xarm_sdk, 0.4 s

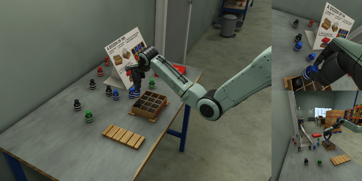R 660 309 162, 0 1 -100, 100 2 0, 9, tips 19 35 148, 21 73 150, 8 54 76, -14 51 67. Base. Camera -359 581 842, 80 -21 -56, -26 -97 -1
arm.set_servo_cartesian([659.9, 309.4, 162.2, 179.7, -0.3, 91.2])
arm.set_gripper_position(63)
arm.move_thumb(19.3, 35.4, 148.3)
arm.move_index(21.1, 72.7, 150.1)
arm.move_middle(8.4, 53.5, 75.6)
arm.move_ring(-13.7, 51.2, 67.2)
base.move(0.0, 0.0, 0.0)

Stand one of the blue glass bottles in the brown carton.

arm.set_servo_cartesian([664.4, 284.4, 135.8, 179.9, 0.0, 91.1])
arm.set_gripper_position(0)
arm.move_thumb(20.6, 49.5, 144.4)
arm.move_index(23.4, 58.0, 144.9)
arm.move_middle(8.4, 53.5, 75.5)
arm.move_ring(-13.6, 51.3, 67.1)
base.move(0.2, 0.0, 0.0)
